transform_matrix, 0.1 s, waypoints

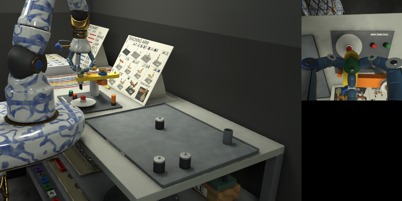R 315 319 162, -2 5 -100, 48 88 3, 28, tips 0 -21 132, 19 11 132, -19 11 132. Base. Camera -82 -987 499, 47 82 -32, 87 -49 3
matrix: -0.877 0.481 -0.025 0.315 0.479 0.876 0.050 0.319 0.046 0.032 -0.998 0.162; gripper: 0.028; thumb: 0.000 -0.021 0.132; index: 0.019 0.011 0.132; middle: -0.019 0.011 0.132
base: 0.000 0.000 0.000

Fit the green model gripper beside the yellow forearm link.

matrix: -0.877 0.480 -0.025 0.315 0.479 0.877 0.050 0.319 0.046 0.032 -0.998 0.146; gripper: 0.014; thumb: 0.000 -0.014 0.127; index: 0.008 0.006 0.125; middle: -0.008 0.005 0.125
